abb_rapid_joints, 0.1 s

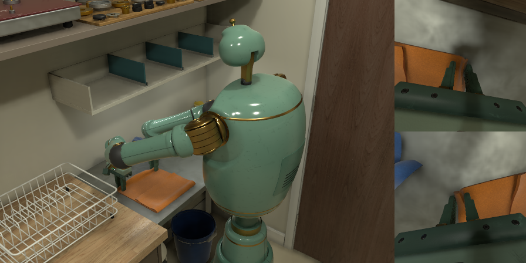R joints 63 -4 -78 41 86 -91 -17, 519 -6 875, 0 1 -100, -100 0 0, 18. L joints 69 25 -93 62 99 -81 -26, 528 193 875, 0 0 -100, 100 0 0, 20. Torso joints 438. Base. Camera -610 1098 1919, 54 -69 -48, -79 -61 -1
T_ROB_R: MoveAbsJ [62.6,-4.4,-77.9,41.2,86.2,-90.6,-17.0], vmax, fine, tool0;
T_ROB_R: g_MoveTo 18.0;
T_ROB_L: MoveAbsJ [69.2,24.7,-93.3,62.2,99.3,-80.8,-26.4], vmax, fine, tool0;
T_ROB_L: g_MoveTo 20.0;
Set_torso [437.6];
Set_base [0.0,0.0,0.0];

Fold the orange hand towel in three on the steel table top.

T_ROB_R: MoveAbsJ [62.3,-4.0,-78.2,42.2,85.9,-90.7,-16.3], vmax, fine, tool0;
T_ROB_R: g_MoveTo 14.3;
T_ROB_L: MoveAbsJ [68.9,25.4,-93.5,63.4,98.8,-80.5,-25.8], vmax, fine, tool0;
T_ROB_L: g_MoveTo 17.0;
Set_base [-0.1,0.0,0.0];
